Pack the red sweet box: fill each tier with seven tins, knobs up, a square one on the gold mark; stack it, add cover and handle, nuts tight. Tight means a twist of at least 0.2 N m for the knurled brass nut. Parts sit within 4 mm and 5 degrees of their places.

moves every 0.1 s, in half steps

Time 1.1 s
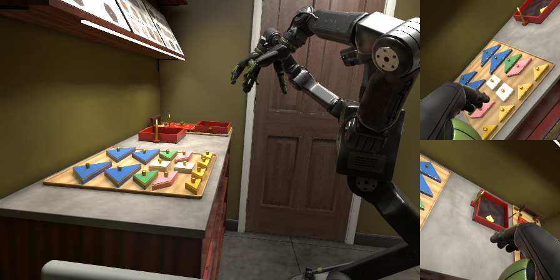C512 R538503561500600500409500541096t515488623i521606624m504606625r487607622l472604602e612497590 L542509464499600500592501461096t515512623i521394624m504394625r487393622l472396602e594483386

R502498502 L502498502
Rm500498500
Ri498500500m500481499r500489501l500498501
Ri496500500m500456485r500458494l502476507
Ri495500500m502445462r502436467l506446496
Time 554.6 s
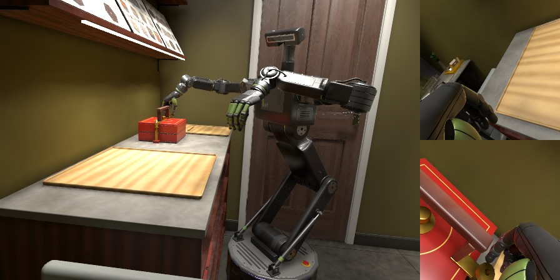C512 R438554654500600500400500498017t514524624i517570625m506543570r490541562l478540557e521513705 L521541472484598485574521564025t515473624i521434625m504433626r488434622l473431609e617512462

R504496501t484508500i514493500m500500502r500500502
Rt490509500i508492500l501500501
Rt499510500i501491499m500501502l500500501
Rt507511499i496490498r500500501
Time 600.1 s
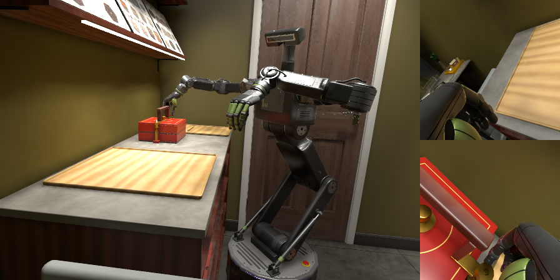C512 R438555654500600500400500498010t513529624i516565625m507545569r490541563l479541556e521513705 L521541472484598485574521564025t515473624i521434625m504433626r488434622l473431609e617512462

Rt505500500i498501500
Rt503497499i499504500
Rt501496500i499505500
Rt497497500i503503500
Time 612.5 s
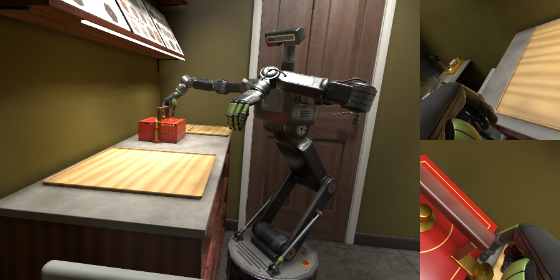C512 R438555654500600500400500498011t501529625i529565626m507545569r490541563l479541556e521513705 L521541472484598485574521564025t515473624i521434625m504433626r488434622l473431609e617512462

Rt497509500i503492499
Rt505510499i496490498
Rt509510499i494490497
Rt509505500i495493498
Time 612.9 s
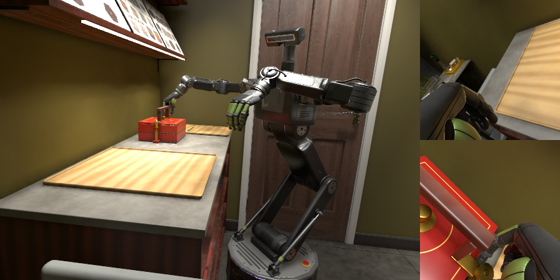C512 R438555654500600500400500498000t501537624i529559625m507545569r490541563l479541556e521513705 L521541472484598485574521564025t515473624i521434625m504433626r488434622l473431609e617512462

hold
Rt510504499i495494498
Rt511504499i494494498
Rt512504498i493494497
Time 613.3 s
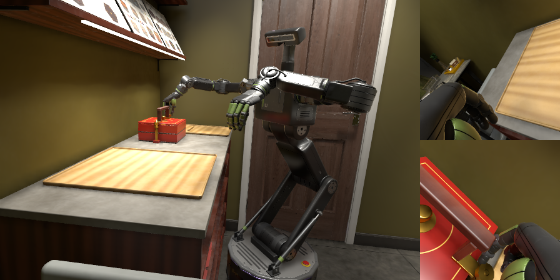C512 R438555654500600500400500498003t502535624i526561625m507545569r490541563l479541556e521513705 L521541472484598485574521564025t515473624i521434625m504433626r488434622l473431609e617512462

Rt513505498i492494497
Rt514506498i493493497
Ri494492497
Rt513509498
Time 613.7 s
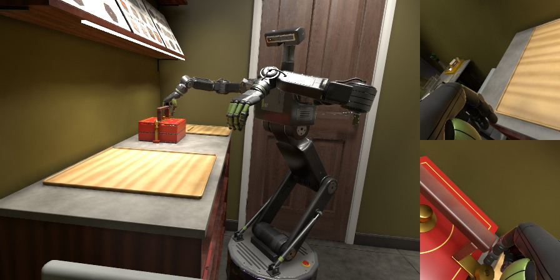C512 R438555654500600500400500497009t509530624i517564625m507545569r490541563l479541556e521513705 L521541472484598485574521564025t515473624i521434625m504433626r488434622l473431609e617512462

Rt508508498i498493498
Rt507502499i499499499
Rt505496500i499504500
Rt504494500i499505500
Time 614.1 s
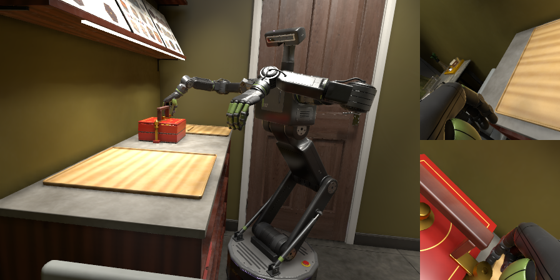C512 R438555655500600500400500498013t515528624i515567625m507545569r490541563l479541556e522513705 L521541473484598485574522564025t515473624i521434625m504433626r488434622l473431609e617512462

hold
Rt500498500i500502500
Ri501501500
Ri501500500
Rm500500501
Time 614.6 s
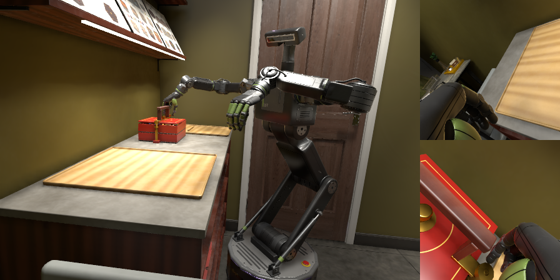C512 R438555654500600500400500498017t515525624i515570625m507545569r490541563l479541556e521513705 L521541472484598485574521564025t515473624i521434625m504433626r488434622l473431609e617512462

Rt500499500m499499505r500500502l500500502
hold
Rt500497500i500501500
R502498500m500500501r500499502l500498502
R502500500
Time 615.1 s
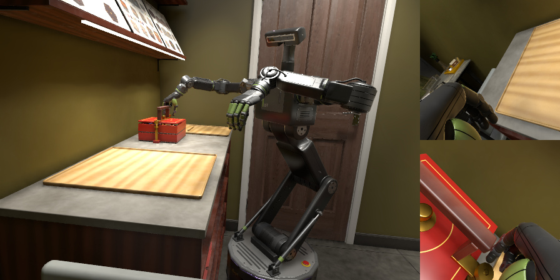C512 R438555654500600500400500498019t515523624i516571625m506543574r490541565l479540558e521513705 L521541472484598485574521564025t515473624i521434625m504433626r488434622l473431609e617512462

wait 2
R504498499
hold
R502500500
hold
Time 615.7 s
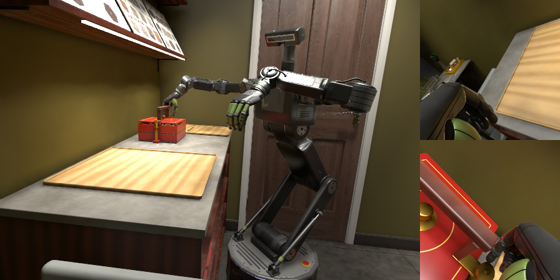C512 R438556654500600500400500498020t515522624i516571625m506543574r490540566l478539559e521513705 L521541472484598485574521564025t515473624i521434625m504433626r488434622l473431609e617512462

hold
hold
R502500500
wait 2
R504498499
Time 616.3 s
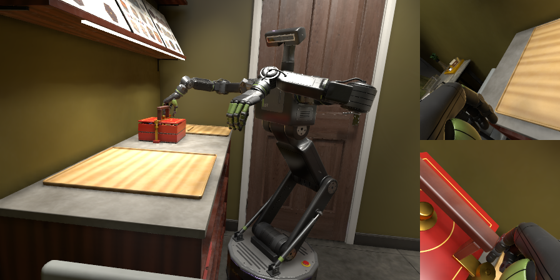C512 R438556654500600500400500498020t515522624i516571625m506543574r490540566l478539559e521513705 L521541472484598485574521564025t515473624i521434625m504433626r488434622l473431609e617512462

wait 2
R502498502
hold
R502494500
hold
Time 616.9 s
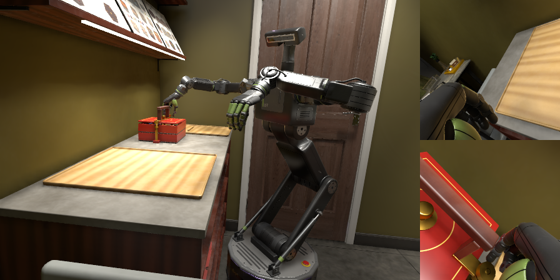C512 R438556654500600500400500498020t515522624i516571625m506543574r490540566l478539559e521513705 L521541472484598485574521564025t515473624i521434625m504433626r488434622l473431609e617512462

R502492500
hold
R502494502
hold
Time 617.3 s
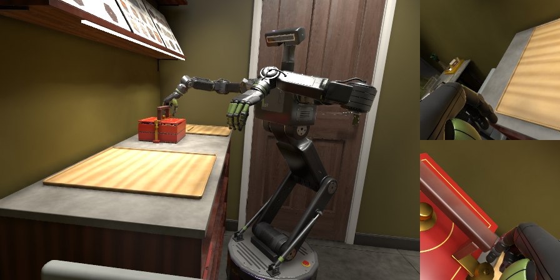C512 R438556654500600500400500498020t515522624i516571625m506543574r490540566l478539559e521513705 L521541472484598485574521564025t515473624i521434625m504433626r488434622l473431609e617512462

R502496500
hold
hold
Rt500504500i500496500
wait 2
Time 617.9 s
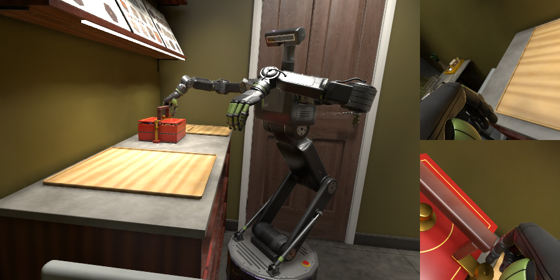C512 R438555654500600500400500498016t515525624i516568625m506543574r490540566l478539559e521513705 L521541472484598485574521564025t515473624i521434625m504433626r488434622l473431609e617512462

Rt499503500i499496500
Rt499503500
Ri500496500
Rt500499500i500499500
Rt501503500i501495499m500500499r500500499
Rt501507498i501491497m500500497r500500497l501501498
Rt501509498i501490497
Rt501509498i501490498m500500497r500500497l501501497
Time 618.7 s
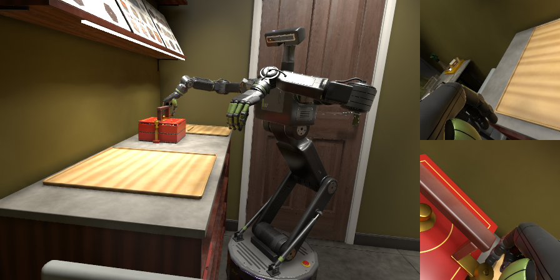C512 R438556654500600500400500498011t515528624i515565625m506544571r490540563l479540558e521513705 L520541472484598485574521564025t515473624i521434625m504433626r488434622l473431609e617512462

R504496499m500500497r500500497
Rm500500497l500500498
Ri502490497m500500497r500500497l500500498
Rm500500497l500500498
Rm500500497r500500497l500501498
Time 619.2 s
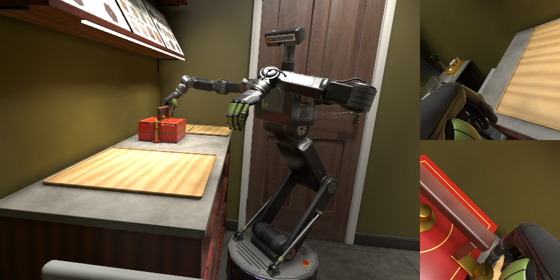C512 R438555654500600500400500498011t515528624i515565625m506544567r491540560l479540555e521513705 L521541472484598485574521564025t515473624i521434625m504433626r488434622l473431609e617512462

Rt501509498m500500497l500501498
Rt500505499i500493499m500500497r499501498l500501498
Rt500504499i500494499m500501499
Rr499502500
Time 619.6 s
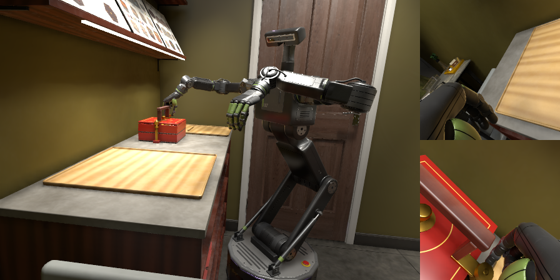C512 R438555654500600500400500498012t515528624i515566626m506544564r490542558l479541552e521513705 L521541472484598485574521564025t515473624i521434625m504433626r488434622l473431609e617512462

Rm500500502
Rr500501501l500500501
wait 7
R502498500500506500500
R502498500500518500500
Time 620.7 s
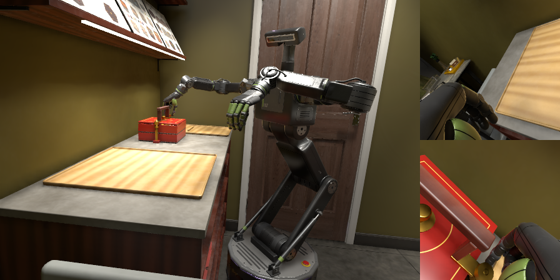C512 R438555654500600500400500500012t515528624i515566626m506544565r490542558l478541553e521513705 L521541472484598485574521564025t515473624i521434625m504433626r488434622l473431609e617512462

R502496500500528500500
R502496500500532500500
R502498500500532502500
R502498500500532502500t502507499i501493498
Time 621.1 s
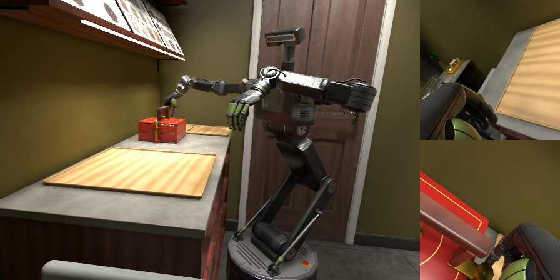C512 R438555654500600500402500522011t513528624i515565625m506544565r490542558l478541553e518515703 L521541472484598485574521564025t515473624i521434625m504433626r488434622l473431609e617512462

R502496500500530500500t503509499i501492498m500501499r500500499l500500499
R502496500500530500500t503506499i501495499
R502498500502532500500m500501500l501500500
R502498500502532500500m500500501
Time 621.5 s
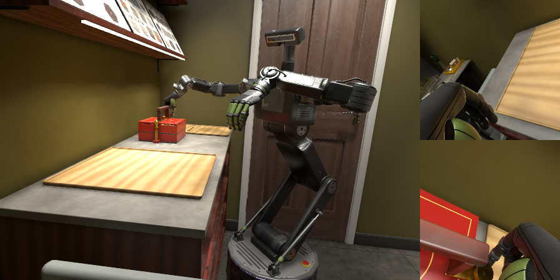C512 R438555654500600500409500541011t514528624i515564625m507545565r490542558l478541552e514518699 L521541472484598485574521564025t515473624i521434625m504433626r488434622l473431609e617512462

R502498500500530500500t503507498i500493498
R502498500500530500500t504508498i501492498m500500499
R504498499500532500500t504510498i501491498r500501499l500500499
R504498499500532500500t505511497i501490497m500500498
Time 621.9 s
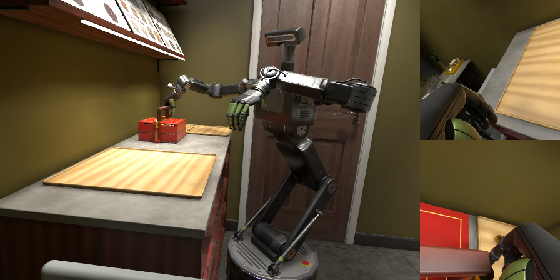C512 R438555654500600500422500563011t513528624i516564625m507545564r490542558l479541553e510520695 L521541472484598485574521564025t515473624i521434625m504433626r488434622l473431609e617512462

R502498502500532500500t506512497i501488497r500501498l500501499
R502498502500532500500t506513497i501488496
R502498500502532500500t507513497m500501499
R502498500502532500500l500500499
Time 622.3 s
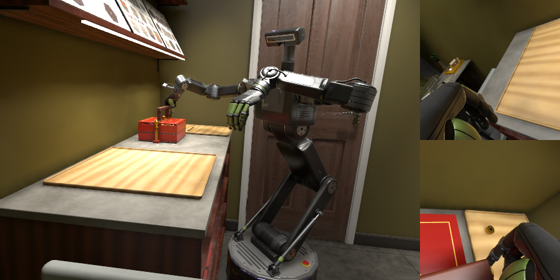C512 R438555655500600500439500579011t512528624i516564625m507545563r490543556l478542551e506523690 L521541472484598485574521564025t515473624i521434625m504433626r488434622l473431609e617512462

R502498500500524500500
hold
R502496500500504500500
hold
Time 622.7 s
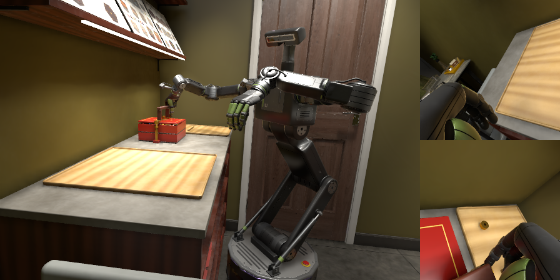C512 R438555655500600500448500585011t512528624i516564625m507545563r490543556l478542551e504523688 L521541472484598485574522564025t515473624i521434625m504433626r488434622l473431609e617512462

Rt509513497i501489497
Rt504507499i500495499
R502498500t500501500i500500501
Rt500498500i500502500
R502498500500500500500t500496500i500504500
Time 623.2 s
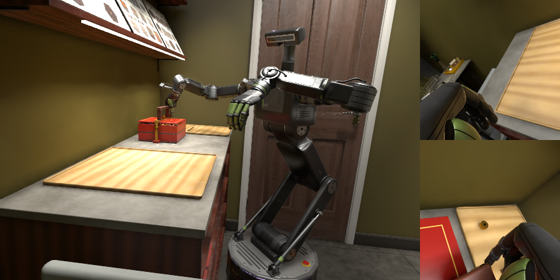C512 R438555655500600500448500586014t512527624i516566626m507545563r490543556l478542551e504523687 L521541472484598485574522564025t515473624i521434625m504433626r488434622l473431609e617512462

Rt501496500i500503499
hold
Rt502499500i500502500m500499505r500499502l500499501
Rm500499506r500498506l501498505
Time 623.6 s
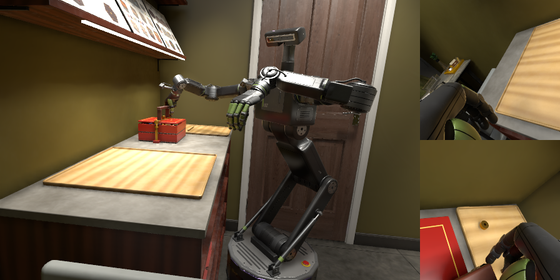C512 R438555655500600500448500586018t513524624i516569625m507545563r490543556l478542551e504523687 L521541472484598485574521564025t515473624i521434625m504433626r488434622l473431609e617512462

Rt502500500m500500506r500499505l500498504
Rm500500506r500499503l501498506
Rm500499505r500498504
Rl501500504
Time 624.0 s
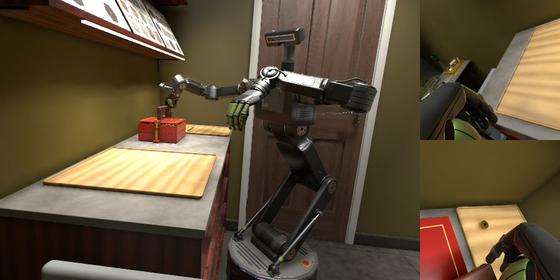C512 R438555655500600500448500586018t515524624i516570625m507544572r490540563l479539558e504523687 L521541472484598485574521564025t515473624i521434625m504433626r488434622l473431609e617512462

Rl500500502
Rm500500501r500500502
Rr500501501
Rr500501501
hold
hold
hold
R502498502
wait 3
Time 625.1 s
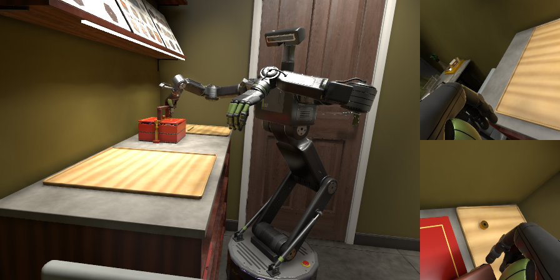C512 R438555655500600500448500586018t515524624i516570625m507543573r490540566l479539559e504523687 L521541472484598485574521564025t515473624i521434625m504433626r488434622l473431609e617512462

R502498502500486500500
R502498502500462500500
R502498502500444500500
R502498502500440500500
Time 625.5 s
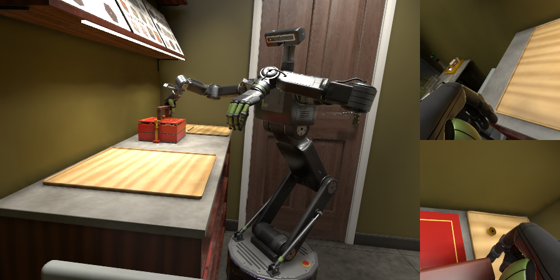C512 R438556655500600500429500571018t515524624i516570625m507543573r490540566l479539559e508522693 L521541472484598485574521564025t515473624i521434625m504433626r488434622l473431609e617512462

R502498502498442500500
R502496500498444500500
R502496500498444500500
R504498499498444500500
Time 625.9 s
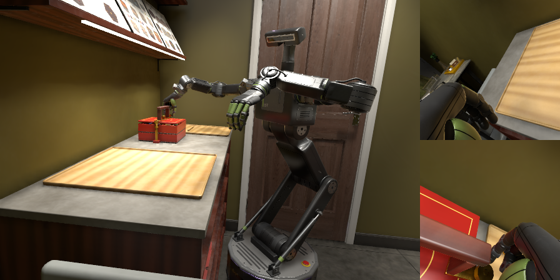C512 R438556655500600500406500534018t515524624i516570625m507543573r490540566l479539559e516517701 L521541472484598485574522564025t515473624i521434625m504433626r488434622l473431609e617512462

R504498499500444502500
R502498500500446502500
R502496502498464500500
R502496502498486500500
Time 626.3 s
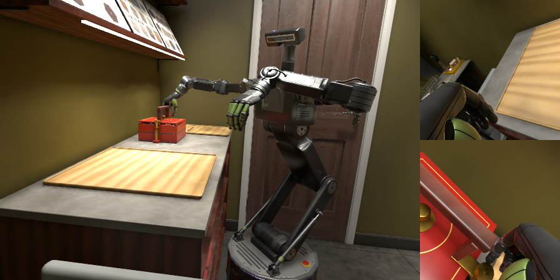C512 R438556655500600500400500499018t515524624i516570625m507543573r490540566l479539559e522514705 L521541472484598485574522564025t515473624i521434625m504433626r488434622l473431609e617512462

hold
R502498500
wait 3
Rt500503500i499497500
Rt500505500i499495500
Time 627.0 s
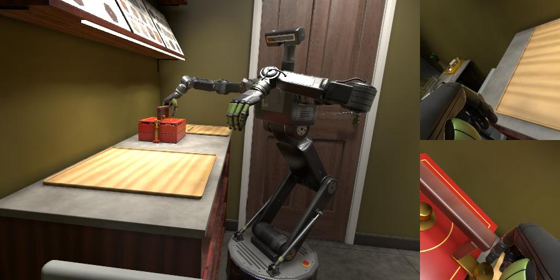C512 R438556654500600500400500498016t515525624i515569626m507543573r490540566l479539559e522513705 L521541472484598485574521564025t515473624i521434625m504433626r488434622l473431609e617512462

hold
Rt500504500i500494500m499500501
Rt500504500i500499500
Rt501503500i501495499
Rt501507498i502491497m500500498r500500498l500501499
Rt501512497i502486496m500500497r500500497l501500497
Rl501501497
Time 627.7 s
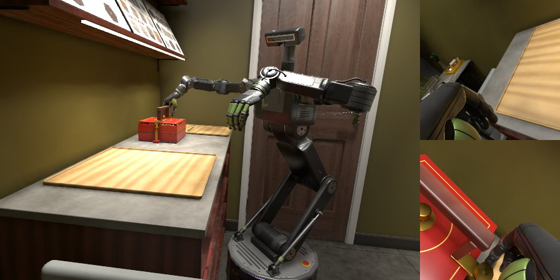C512 R438556655500600500400500498010t515529624i516564625m506544573r490540564l479539558e522513705 L521541472484598485574521564025t515473624i521434625m504433626r488434622l473431609e617512462

Rt501512496i501486496m500500497r500500497
Rm500500497r500500497l500500498
Rm500500497l500500498
Rm500500497r500500497l500500498
hold
Ri502487496m500500497r500501497l500501498
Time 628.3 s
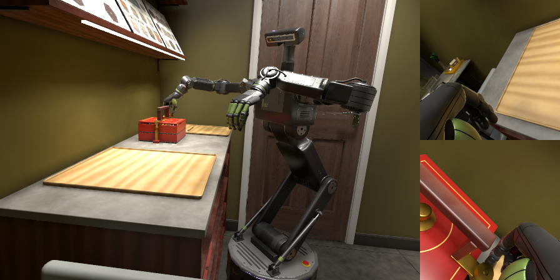C512 R438556654500600500400500498010t515529624i515564625m506544567r490540559l479540553e522513705 L521541472484598485574521564025t515473624i521434625m504433626r488434622l473431609e617512462

hold
Rm500500497l500501498
hold
Rm500501498r499501499l500501499
hold
hold
Rm500501499r500502499
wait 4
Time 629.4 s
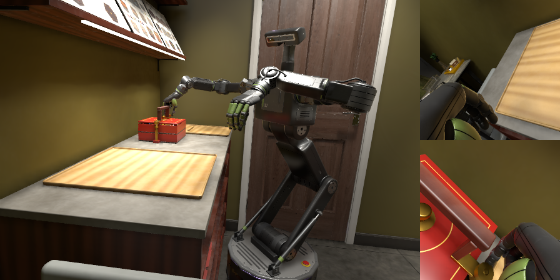C512 R438556654500600500400500498011t515529624i515564625m506546563r490543556l478542551e522513705 L521541472484598485574521564025t515473624i521434625m504433626r488434622l473431609e617512462

R502496500500504500500
R502496500500512500500
R504496499500518500500
R504496499500520500500
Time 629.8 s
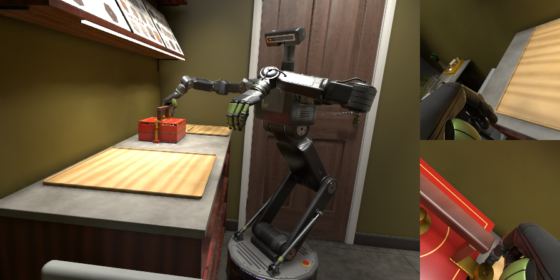C512 R438556654500600499400500505011t514529624i515564625m506546563r490543556l478542551e521514705 L521541472484598485574521564025t515473624i521434625m504433626r488434622l473431609e617512462

R502496500500522500500
R502496500500522500500
R504496499500522500500t505513497
R504496499502522500500
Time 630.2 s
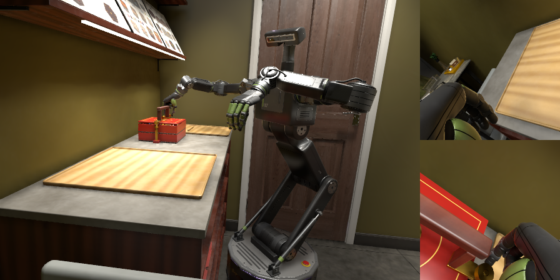C512 R438556655500600500403500523011t512529624i515564625m506546563r490543556l478542551e519516703 L521541472484598485574521564025t515473624i521434625m504433626r488434622l473431609e617512462

R502498500502522500500
R502496498500522500500
R501496496500522500500
R501496496500522500500
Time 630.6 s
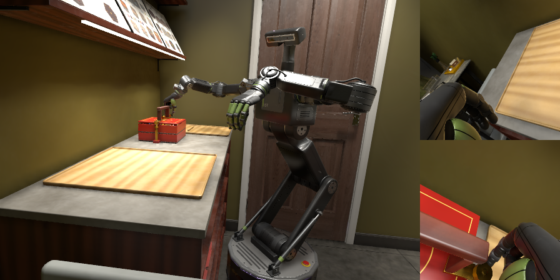C512 R438556655500600500408500539009t512530624i515563625m506545562r490543556l478542551e516518701 L521541473484598485574522564025t515473624i521434625m504433626r488434622l473431609e617512462

R502496498500522500500
R502496498500522502500
R502496498500522502500t507512497i501490497
R504498497500522500500
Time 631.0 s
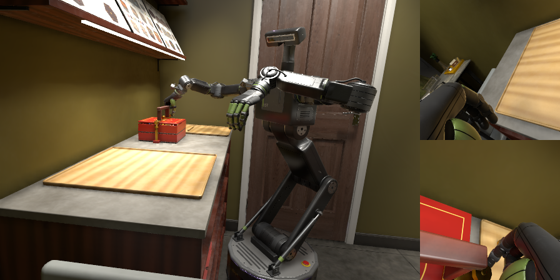C512 R438556655500600500416499554009t511530624i515562625m506545562r490543556l478542551e513520698 L521541472484598485574522564025t515473624i521434625m504433626r488434622l473431609e617512462

R504498497498522500500
R502496498498522500500
R501496496500522500500t509512497
R502496498500522500500
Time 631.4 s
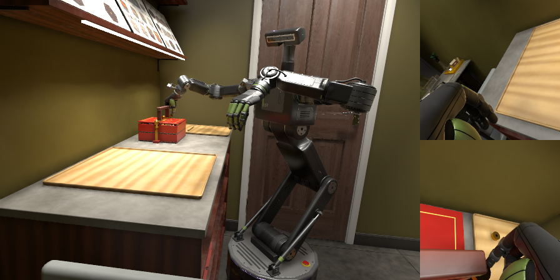C512 R439556656500600500426500567008t512530624i515562625m506545562r490543556l478542551e510522695 L521541473484598485574522564025t515473624i521434625m504433626r488434622l473431609e617512462

R502496498500522500500
R501496496500520500500
R499498496500520500500t508512497i501493498
R499498496500522502500
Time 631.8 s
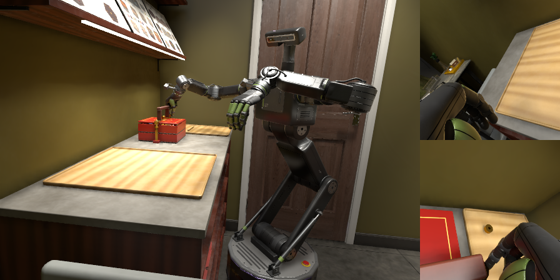C512 R439556656500600500437500578006t513532623i516559624m506545562r490543556l478542551e508523692 L521541473484598485574522564025t515473624i521434625m504433626r488434622l473431609e617512462

R499496496500520502500t508511497
hold
R495496497498502500500
Rt503510497i501491497
